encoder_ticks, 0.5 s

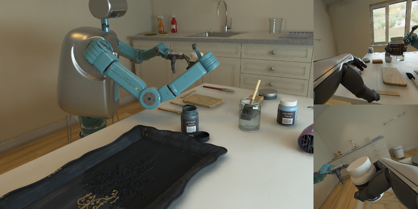R joints 59 19 -1 82 92 -98 21, 561 -145 942, -52 77 -37, 83 55 -1, 54, tips 15 11 126, 21 83 128, 4 78 125. L joints 59 52 -49 126 51 -40 62, 531 68 891, 7 -71 -70, -92 22 -32, 81, tips 15 1 124, 21 -95 126, 4 -95 125. Torso joints 157. Camera 311 -1422 1220, 4 94 -34, 100 -7 -7
2721,2266,2040,2978,3091,937,2289,54,15,11,126,21,83,128,4,78,125,2723,2635,1489,3480,2626,1598,2748,81,15,1,124,21,-95,126,4,-95,125,157

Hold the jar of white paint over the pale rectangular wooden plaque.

2742,2193,1891,2910,3107,999,2211,39,17,32,125,21,77,129,4,61,120,3033,2459,1412,3137,3079,1409,2212,82,15,2,124,21,-95,126,4,-95,125,157
